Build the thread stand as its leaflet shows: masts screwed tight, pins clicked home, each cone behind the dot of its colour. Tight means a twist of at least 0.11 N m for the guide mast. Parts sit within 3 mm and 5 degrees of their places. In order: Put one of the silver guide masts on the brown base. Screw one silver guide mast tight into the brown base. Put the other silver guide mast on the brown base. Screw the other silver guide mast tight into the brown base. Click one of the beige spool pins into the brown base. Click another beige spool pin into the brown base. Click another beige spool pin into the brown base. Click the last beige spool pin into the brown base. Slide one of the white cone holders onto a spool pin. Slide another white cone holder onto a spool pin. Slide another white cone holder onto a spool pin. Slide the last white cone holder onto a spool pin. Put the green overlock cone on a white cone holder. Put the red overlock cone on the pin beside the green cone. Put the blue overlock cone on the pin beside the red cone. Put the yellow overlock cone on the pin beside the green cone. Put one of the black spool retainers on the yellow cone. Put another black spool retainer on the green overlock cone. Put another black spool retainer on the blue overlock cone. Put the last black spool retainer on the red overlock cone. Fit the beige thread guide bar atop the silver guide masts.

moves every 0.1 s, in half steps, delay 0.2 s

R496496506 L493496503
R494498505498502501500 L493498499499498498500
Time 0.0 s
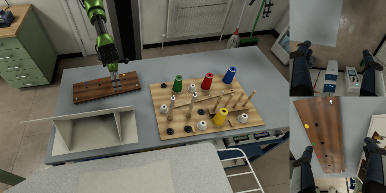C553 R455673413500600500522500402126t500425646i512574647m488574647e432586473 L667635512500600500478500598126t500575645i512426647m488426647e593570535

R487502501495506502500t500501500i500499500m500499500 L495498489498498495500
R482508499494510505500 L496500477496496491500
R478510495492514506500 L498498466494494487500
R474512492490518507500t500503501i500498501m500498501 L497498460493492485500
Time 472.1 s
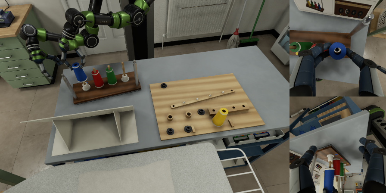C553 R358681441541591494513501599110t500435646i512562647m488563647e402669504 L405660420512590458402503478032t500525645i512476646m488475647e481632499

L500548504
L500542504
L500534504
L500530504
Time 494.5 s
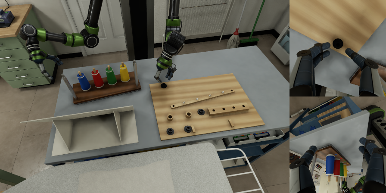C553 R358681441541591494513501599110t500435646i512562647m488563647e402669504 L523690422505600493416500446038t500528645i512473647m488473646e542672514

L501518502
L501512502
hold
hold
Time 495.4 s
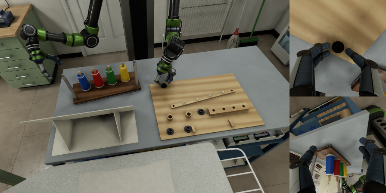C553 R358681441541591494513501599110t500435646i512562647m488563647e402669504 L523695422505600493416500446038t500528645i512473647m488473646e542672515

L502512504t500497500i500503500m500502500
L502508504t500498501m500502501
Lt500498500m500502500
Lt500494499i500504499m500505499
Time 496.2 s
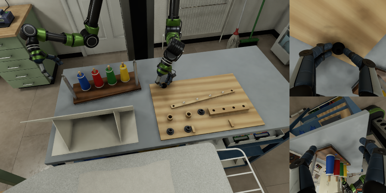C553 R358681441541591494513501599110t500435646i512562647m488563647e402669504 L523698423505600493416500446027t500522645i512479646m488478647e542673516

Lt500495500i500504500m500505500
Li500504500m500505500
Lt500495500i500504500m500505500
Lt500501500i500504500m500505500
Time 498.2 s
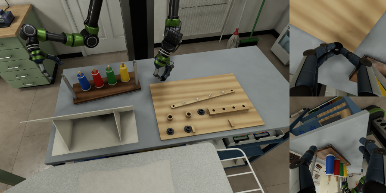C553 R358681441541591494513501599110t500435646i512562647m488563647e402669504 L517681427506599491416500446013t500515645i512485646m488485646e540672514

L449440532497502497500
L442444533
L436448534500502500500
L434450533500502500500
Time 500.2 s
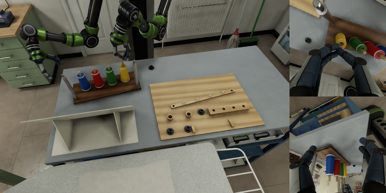C553 R358681441541591494513501599110t500435646i512562647m488563647e402669504 L464657436506600494409502458000t500504645i512496646m488496646e513658501

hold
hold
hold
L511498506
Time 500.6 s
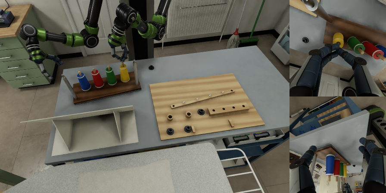C553 R358681441541591494513501599110t500435646i512562647m488563647e402669504 L463658435506600493409502458000t500504645i512496646m488496646e512659501

L525498511t500498499i500501499m500502499
L542500516t500509500i500492500m500492500
L555504519t500506501i500495501m500495501
L564514526t500514501i500488501m500488501
L568528533501498502500t500506501i500495501m500495501
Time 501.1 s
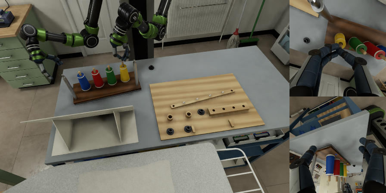C553 R358681441541591494513501599110t500435646i512562647m488563647e402669504 L467658437505600493409502458000t500507644i512493646m488493646e515661502

L571536536499496503500t500512500i500489500m500489500
L569540536499494503500t500503500i500497500m500496500
L569542536498494501500t500509500i500491500m500491500
L568544539500494500500t500503500i500496500m500496500
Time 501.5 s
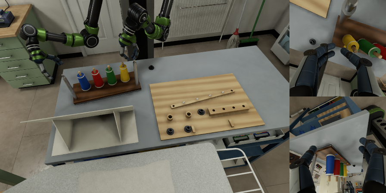C553 R358681441541591494513501599110t500435646i512562647m488563647e402669504 L478662442504600493410501456019t500519646i512483647m488483647e523667509

L565546541503496501500t500506500i500494500m500494500
L559548543t500503500
L557548547505500502500t500503500i500497500m500497500
L553550548505502502500
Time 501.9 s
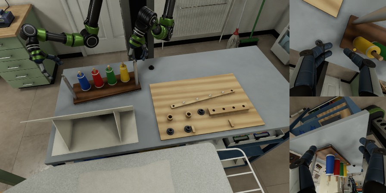C553 R358681441541591494513501599110t500435646i512562647m488563647e402669504 L489670448504600493411500454031t500525646i512477647m488477647e531673519

L554550550508502503500
L552552551i500499500m500499500
L549554550506502504500
L542558549505500502500
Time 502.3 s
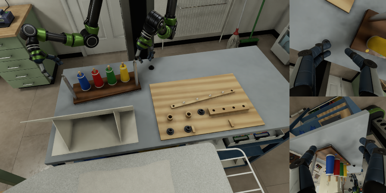C553 R358681441541591494513501599110t500435646i512562647m488563647e402669504 L498678456502600496411500454035t500527646i512475647m488475647e537677530

L533560542505500502500
L523560531
L514554522503500501500
L508544514
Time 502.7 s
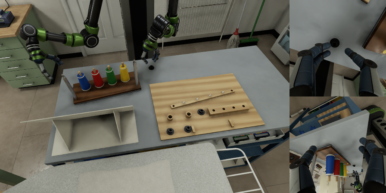C553 R358681441541591494513501599110t500435646i512562647m488563647e402669504 L504688463501600499411500455035t500527646i512474647m488474647e542679542

L505534506
L503524501
L501518502
L501510502
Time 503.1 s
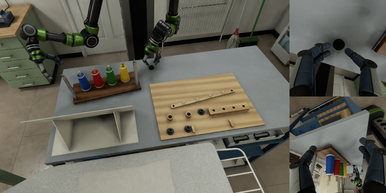C553 R358681441541591494513501599110t500435646i512562647m488563647e402669504 L505696465500600500411500455035t500527646i512474647m488474647e544679546

hold
hold
hold
L500504500t500499500i500501500m500501500
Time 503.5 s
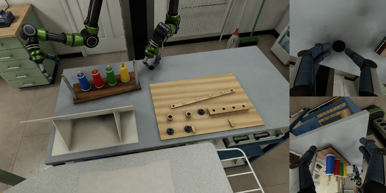C553 R358681441541591494513501599110t500435646i512562647m488563647e402669504 L505697465500600500411500455035t500527646i512474647m488474647e544679547

L497508497
L497510497t500496499i500503499m500503499
L499510498t500498500i500502500m500502500
L501508502t500497499i500503499m500503499
L501506502t500501500i500499500m500499500
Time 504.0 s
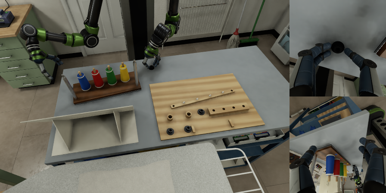C553 R358681441541591494513501599110t500435646i512562647m488563647e402669504 L505699464500600500411500455031t500524645i512476646m488476646e544679547

Lt500500501i500501500m500501500
Lt500501501i500500501
L501500502
hold
hold
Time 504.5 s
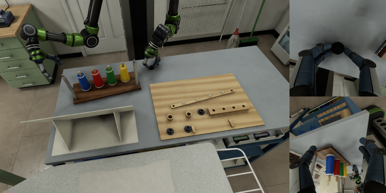C553 R358681441541591494513501599110t500435646i512562647m488563647e402669504 L505700464500600500411500455030t500524646i512477647m488477646e544679547

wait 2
L501498502t500495499i500505499m500504500
Lt500494499i500506499m500510500
Lt500494500i500506500m500506500
Lt500496500i500505500m500505500
Lt500501500i500504500m500499500
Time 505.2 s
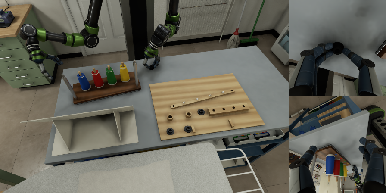C553 R358681441541591494513501599110t500435646i512562647m488563647e402669504 L505700464500600500411500455020t500520645i512482646m488484647e544679547

Lt500499500i500501500m500501500
Lt500495499i500503499m500504499
hold
Lt500495498i500503499m500505498
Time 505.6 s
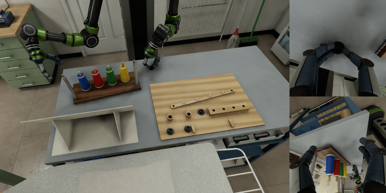C553 R358681441541591494513501599110t500435646i512562647m488563647e402669504 L505700464500600500411500455017t500519646i512485647m488483647e544679547

Lt500497499m500503499
hold
Li500504499
hold
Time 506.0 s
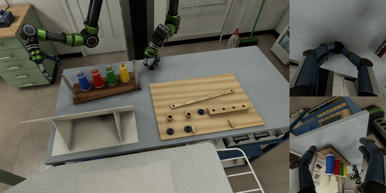C553 R358681441541591494513501599110t500435646i512562647m488563647e402669504 L505700464500600500411500455014t500517645i512485646m488486646e544679547

Li500503499
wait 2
L501494502
L501492502
L501488502
L502488504
L502490504
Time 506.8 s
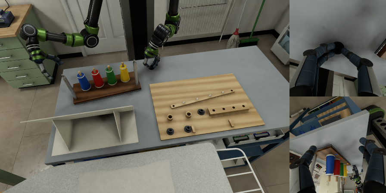C553 R358681441541591494513501599110t500435646i512562647m488563647e402669504 L504699464500600500411500455014t500517645i512485646m488486646e544679547

hold
hold
hold
L498496496
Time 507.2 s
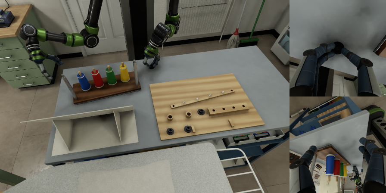C553 R358681441541591494513501599110t500435646i512562647m488563647e402669504 L504698464500600500411500455014t500517645i512485646m488486646e544679546

L492490493
L484484483
L478480477
L474478472
L474476472
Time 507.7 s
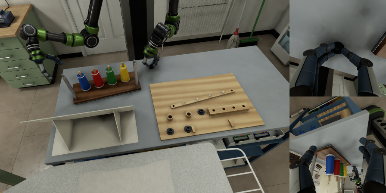C553 R358681441541591494513501599110t500435646i512562647m488563647e402669504 L502696462500600500411500455014t500517645i512485646m488486646e542679543

L475476474497500499500
L476476476
L475476474
L474476472
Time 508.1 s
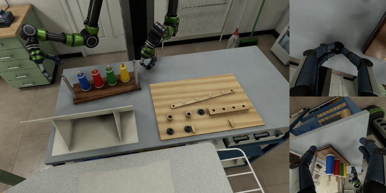C553 R358681441541591494513501599110t500435646i512562647m488563647e402669504 L498693457501600500411501455014t500517645i512485646m488486646e540678536

L478480477
L482482484
L490488492498500501500
hold
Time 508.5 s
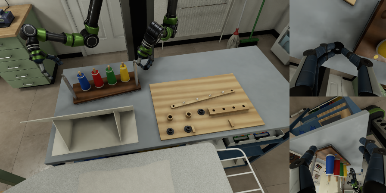C553 R358681441541591494513501599110t500435646i512562647m488563647e402669504 L494689453501600499411501455014t500517645i512485646m488486646e537677530

hold
hold
hold
L497492499
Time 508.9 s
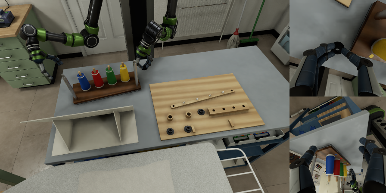C553 R358681441541591494513501599110t500435646i512562647m488563647e402669504 L493688452501600499411500455014t500517645i512485646m488486646e537676529

L494482496
L488470492
L484462490
L481454487
L477450484499500498500
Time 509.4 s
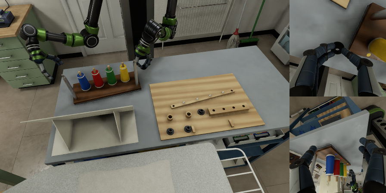C553 R358681441541591494513501599110t500435646i512562647m488563647e402669504 L491684450501600499411500455014t500517645i512485646m488486646e535676526

L475444483
L474442481
L474440481498500501500
L476442480
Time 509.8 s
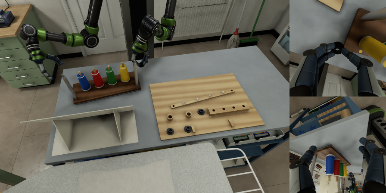C553 R358681441541591494513501599110t500435646i512562647m488563647e402669504 L487676447502600498411501455014t500517645i512485646m488486646e531673519

L474444481
L472446482
L465450481500502500500
L460454481503502501500
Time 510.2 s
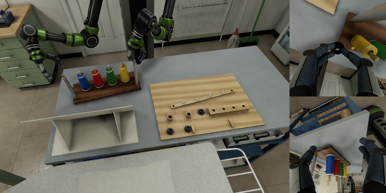C553 R358681441541591494513501599110t500435646i512562647m488563647e402669504 L483667444501600498411500455014t500517645i512485646m488486646e526668511

L456456481
L451458480503502501500
L450464481503502501500
L450474483
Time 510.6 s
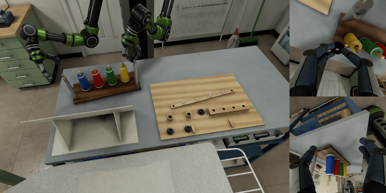C553 R358681441541591494513501599110t500435646i512562647m488563647e402669504 L474659440501600500410501456014t500517645i512485646m488486646e520663503

L452488487
L457500489501500502500
L463506491
L471508494
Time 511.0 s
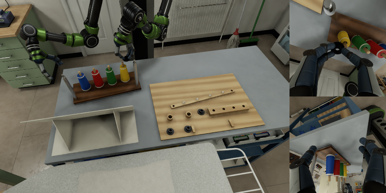C553 R358681441541591494513501599110t500435646i512562647m488563647e402669504 L466657437501600501410501456014t500517645i512485646m488486646e515659499

L482508495
L493506499
L500506500
hold
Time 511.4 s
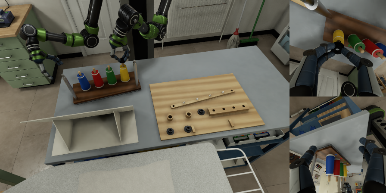C553 R358681441541591494513501599110t500435646i512562647m488563647e402669504 L463658436501600501410501456014t500517645i512485646m488486646e513658499

hold
hold
L500500500
L501502497
L501504497
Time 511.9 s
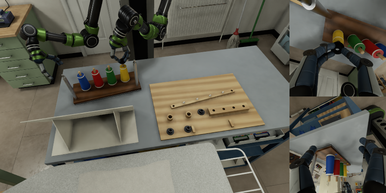C553 R358681441541591494513501599110t500435646i512562647m488563647e402669504 L463659435500600501410501456014t500517645i512485646m488486646e514658499

hold
L503502501i500504499m500501500
hold
hold
